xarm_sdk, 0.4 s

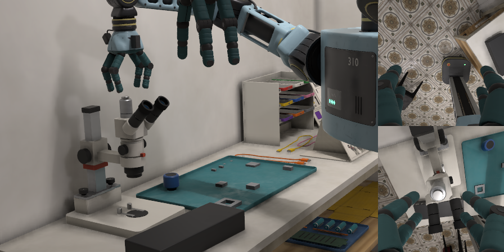R 497 -402 360, 0 0 -100, -91 -42 0, 62, tips 19 -39 131, 19 39 131, -19 39 131, -19 -39 131. L 495 238 484, 0 0 -100, 0 -100 0, 112, tips 19 66 131, 19 -66 131, -19 -66 131, -19 66 131. Base. Camera 773 1108 567, -27 -94 -20, -96 28 -5
right.set_servo_cartesian([497.3, -401.9, 360.3, -179.8, -0.1, -65.4])
right.set_gripper_position(472)
right.move_thumb(18.9, -39.3, 131.2)
right.move_index(18.6, 39.0, 131.2)
right.move_middle(-18.6, 38.5, 131.1)
right.move_ring(-18.6, -38.6, 131.1)
left.set_servo_cartesian([494.5, 237.6, 484.4, -180.0, 0.1, 0.0])
left.set_gripper_position(850)
left.move_thumb(18.6, 66.1, 131.0)
left.move_index(18.6, -66.1, 131.0)
left.move_middle(-18.6, -66.1, 131.0)
left.move_ring(-18.6, 66.1, 131.0)
base.move(0.0, 0.0, 0.0)

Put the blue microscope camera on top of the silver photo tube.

right.set_servo_cartesian([488.5, -426.0, 368.7, -179.9, 0.0, -58.8])
right.set_gripper_position(365)
right.move_thumb(19.0, -31.3, 130.3)
right.move_index(18.6, 27.0, 130.2)
right.move_middle(-18.6, 26.6, 130.1)
right.move_ring(-18.6, -26.7, 130.1)
left.set_servo_cartesian([494.8, 237.6, 484.2, -179.9, 0.1, 0.0])
base.move(-0.1, 0.0, 0.0)
